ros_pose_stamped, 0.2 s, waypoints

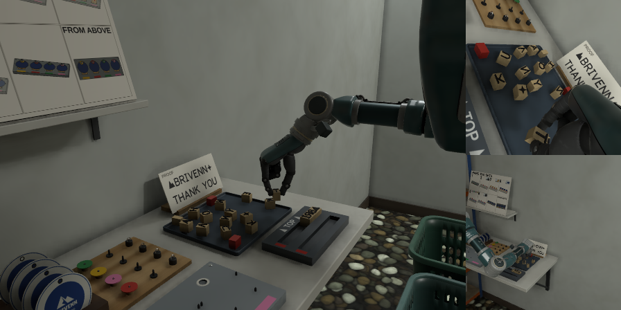R 428 -394 65, 1 1 -100, 86 51 1, 4, tips 15 33 124, 15 60 126, 7 45 63, -10 43 55, -22 42 51. Base. Camera 87 390 412, 49 -83 -29, -87 -50 -3
pose: {position: {x: 0.4284, y: -0.3935, z: 0.0653}, orientation: {x: 0.497, y: 0.868, z: 0.008, w: 0.001}}
gripper: {position: 0.0041}
thumb: {thumb_x: 0.0151, thumb_y: 0.0331, thumb_z: 0.1243}
index: {index_x: 0.0155, index_y: 0.0597, index_z: 0.1260}
middle: {middle_x: 0.0069, middle_y: 0.0447, middle_z: 0.0630}
ring: {ring_x: -0.0104, ring_y: 0.0425, ring_z: 0.0555}
little: {little_x: -0.0220, little_y: 0.0421, little_z: 0.0506}
base: {forward: 0.0000, left: 0.0000, turn_left: 0.000}

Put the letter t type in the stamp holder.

pose: {position: {x: 0.4054, y: -0.3935, z: 0.0656}, orientation: {x: 0.427, y: 0.904, z: 0.011, w: -0.004}}
gripper: {position: 0.0000}
thumb: {thumb_x: 0.0162, thumb_y: 0.0430, thumb_z: 0.1209}
index: {index_x: 0.0168, index_y: 0.0489, index_z: 0.1226}
middle: {middle_x: 0.0068, middle_y: 0.0447, middle_z: 0.0630}
ring: {ring_x: -0.0106, ring_y: 0.0428, ring_z: 0.0552}
little: {little_x: -0.0216, little_y: 0.0421, little_z: 0.0506}
base: {forward: -0.0001, left: 0.0001, turn_left: 0.000}
